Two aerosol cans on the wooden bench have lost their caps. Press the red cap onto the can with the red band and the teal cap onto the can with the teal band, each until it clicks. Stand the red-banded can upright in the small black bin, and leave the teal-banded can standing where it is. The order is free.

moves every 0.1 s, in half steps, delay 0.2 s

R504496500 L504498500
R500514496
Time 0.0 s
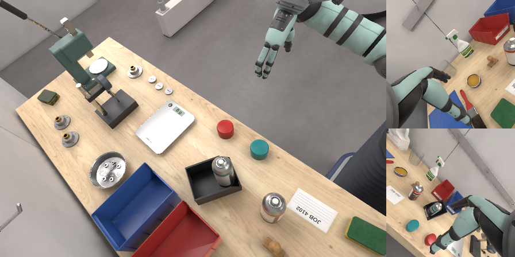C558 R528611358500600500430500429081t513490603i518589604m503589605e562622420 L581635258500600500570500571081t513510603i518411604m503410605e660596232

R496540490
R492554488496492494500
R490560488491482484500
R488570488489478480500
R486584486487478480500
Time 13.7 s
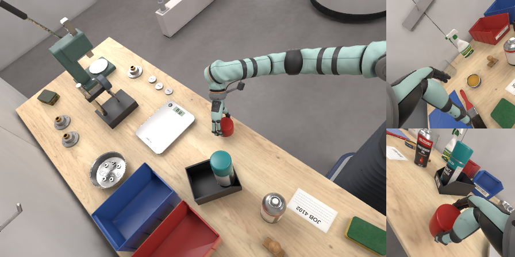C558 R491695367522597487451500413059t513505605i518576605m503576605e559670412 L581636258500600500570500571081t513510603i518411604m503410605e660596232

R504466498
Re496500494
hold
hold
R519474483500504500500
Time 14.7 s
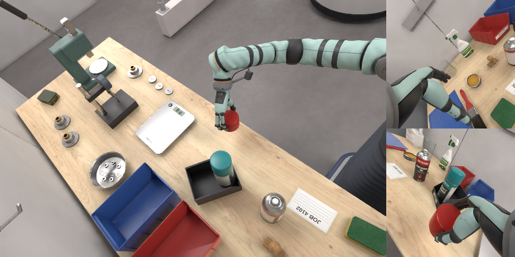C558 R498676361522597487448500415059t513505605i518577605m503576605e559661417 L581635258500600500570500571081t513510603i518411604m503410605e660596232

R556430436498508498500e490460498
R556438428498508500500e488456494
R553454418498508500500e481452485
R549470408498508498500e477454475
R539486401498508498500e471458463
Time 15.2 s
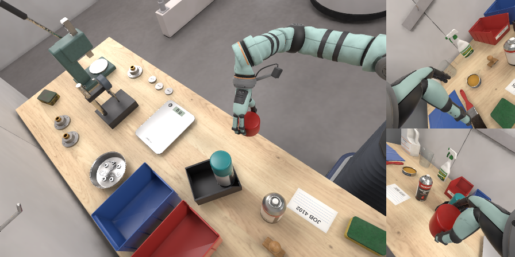C558 R512657343520597486441500419059t513505604i518576605m503576605e558649418 L581636258500600500570500571081t513510603i518411604m503410605e660596232

R528498397498508500500e464466449 Le498506498
R518508395498510500500e458496433
R510508394496510500500
R504514394496508500500
R500514398498508502500
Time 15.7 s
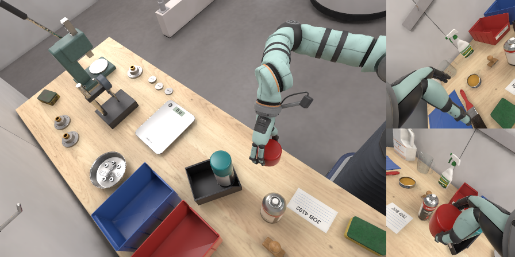C558 R521655316520597485435502424059t513505604i518576605m503576605e549639406 L581635258500600500570500571081t513510603i518411604m503410605e660596232

R501512410498506502500
R504508430498506502500
R505504462498504502500
R504498488
hold
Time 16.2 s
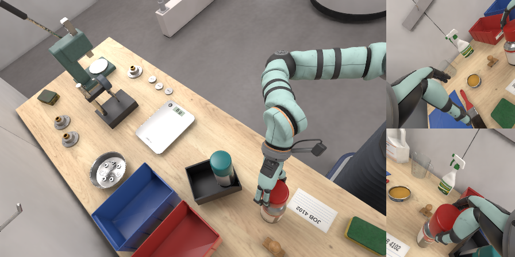C558 R521659291519597483430502429059t513505604i518576605m503576605e540645383 L581636258500600500570500571081t513510603i518411604m503410605e660596232

hold
hold
hold
R502498500
R502498500
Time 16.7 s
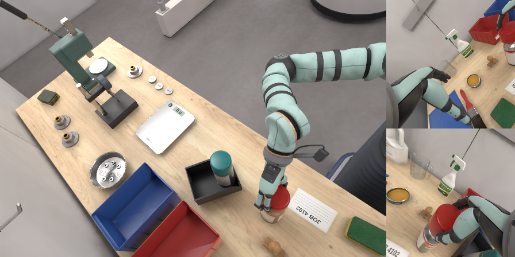C558 R521660289519597482430501429059t513505604i518576605m503576605e540646382 L581635258500600500570500571081t513510603i518411604m503410605e660596232

hold
hold
R504516502
R504534502
R504536502
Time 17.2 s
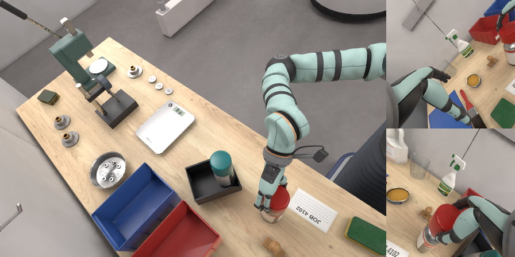C558 R520660289519597482429500429059t513505604i518576605m503576605e540646382 L581635258500600500570500571081t513510603i518411604m503410605e660596232

R504532502t501534494m502488499
R504526500
R504520500
R502520500e504522498
R502526500
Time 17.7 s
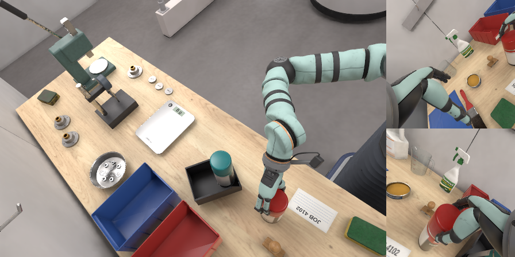C558 R521669289519597482429500429059t513505605i518576605m504576605e541650384 L582635258500600500570500571081t513510603i518411604m503410605e660596232

R500526500t502534494m499488499
R500522500
R500508500
R500490500
R500470500
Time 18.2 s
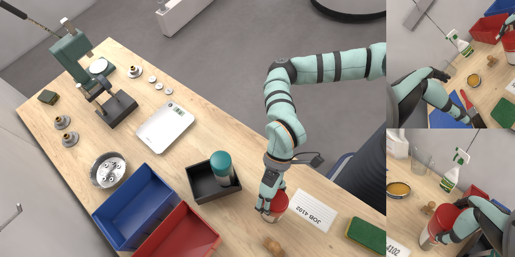C558 R521670290518597481430500429058t513505604i519577605m503576605e541652384 L582635258500600500570500571081t513510603i518411604m503410605e660596232

R502452500
R506446502
R508454504
R506472502
hold
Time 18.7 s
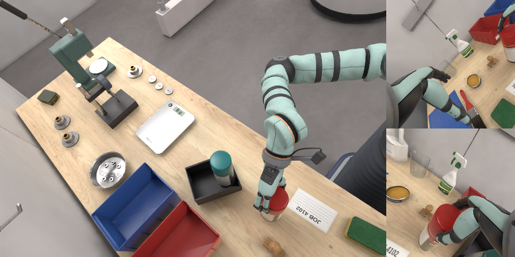C558 R520662289519597482430501429059t512505605i518576605m503576605e540647382 L581636258500600500570500571081t513510603i518411604m503410605e660596232

hold
hold
R504494500
R506492502
R506492502
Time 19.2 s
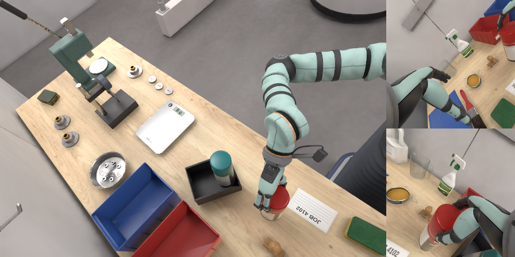C558 R520660289519597482430501429059t512505605i518576605m503576605e540646382 L581636258500600500570500571081t513510603i518411604m503410605e660596232

hold
hold
hold
R504494500
hold
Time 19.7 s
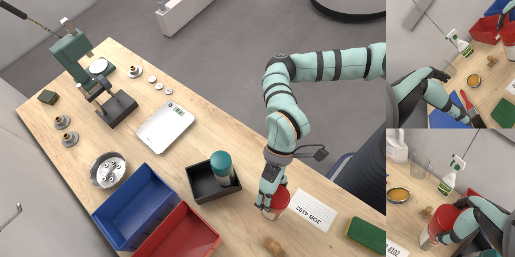C558 R521660290519597482430501429059t512505605i518576605m503576605e540646382 L581635258500600500570500571081t513510603i518411604m503410605e660596232

R496486500500508500500
R484478499500516500500
R474472497500524500500
R468466497500530502500
R464462497498534502500
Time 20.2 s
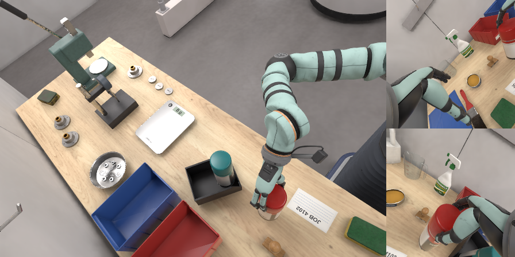C558 R518657289518597481424501435059t512505605i518576605m503576605e540644381 L581635258500600500570500571081t513510603i518411604m503410605e660596232

R464462497498536502500
R464464499500534502500
R464464503500534502500
R464468505500534500500
R464470507500534500500
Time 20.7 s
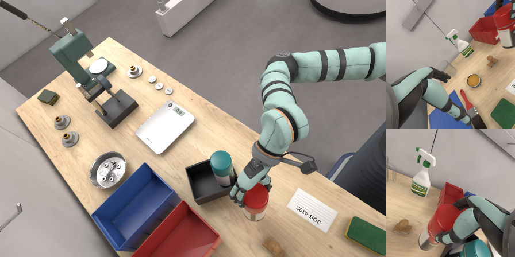C558 R506649288510597476407500463058t512505605i518576605m503576605e539638375 L581636258500600500570500571081t513510603i518411604m503410605e660596232

R462474509500536502500
R462476513500536502500
R463480517500534502500
R463484519500534502500
R463488523500536502500
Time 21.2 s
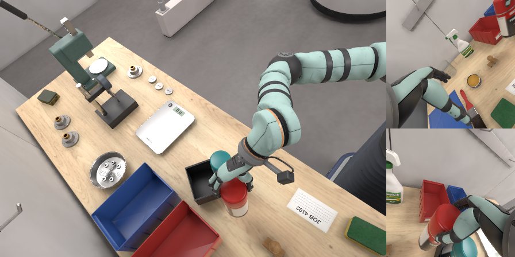C558 R494643291502597474400501496058t512505605i518576605m503576605e539632369 L581636258500600500570500571081t513510603i518411604m503410605e660596232

R465490527500536502500
R467492529500534502500
R469496529500534502500
R473498529500534502500
R477500529500534502500
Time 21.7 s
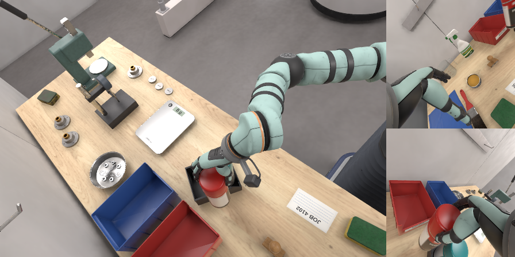C558 R483641298493596475404500529058t512505605i518576605m503576605e539629365 L581636258500600500570500571081t513510603i518411604m503410605e660596232

R475504533500534502500
R471508541500536500500
R474512545502534500500
R479512543502530502500
R487510534500524502500
